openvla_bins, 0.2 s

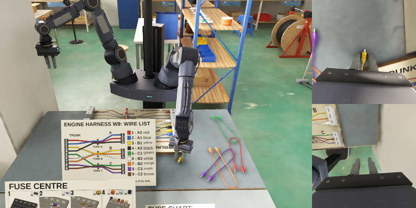R -619 -224 1413, 1 85 52, -100 1 -1, 23. L 121 277 1202, 0 85 53, -91 -21 35, 23. Base. Camera 878, 0 -85 -52

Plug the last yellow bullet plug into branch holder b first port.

128 128 128 128 128 128 54 128 128 128 128 129 128 1 128 128 128
